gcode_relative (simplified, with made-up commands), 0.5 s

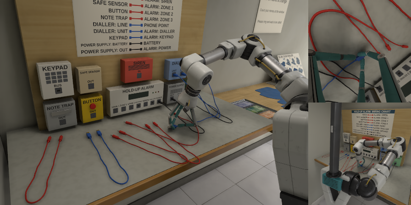R 540 53 14, 34 4 -94, 93 11 35, 16, tips 0 -19 167, 5 -4 197, -6 16 201. Base. Camera -26 717 495, 67 -63 -39, -67 -74 5

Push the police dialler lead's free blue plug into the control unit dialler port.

G91 G1 X-0.2 Y-0.1 Z-0.4 A-0.2 B0.1 C0.1 S21.1
M100 (index) 12.3 -3.6 0.7
M100 (middle) -16.7 13.9 3.9
